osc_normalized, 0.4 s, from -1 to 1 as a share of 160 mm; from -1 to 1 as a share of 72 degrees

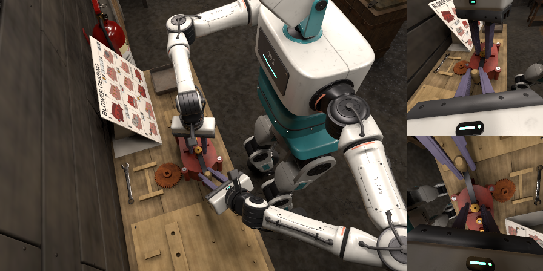R 406 65 946, 0 0 -100, 93 -37 0, 35. L 406 170 961, 30 -77 -56, -93 -36 -2, 23. Base. Camera 459 559 1824, -8 -52 -85, -96 27 -7

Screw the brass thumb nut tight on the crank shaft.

[0.000, 0.000, 0.000, 0.000, 0.000, -0.003, 1.00, 0.000, 0.000, 0.000, 0.000, 0.000, 0.000, 1.00, 0.000, 0.000, 0.000]
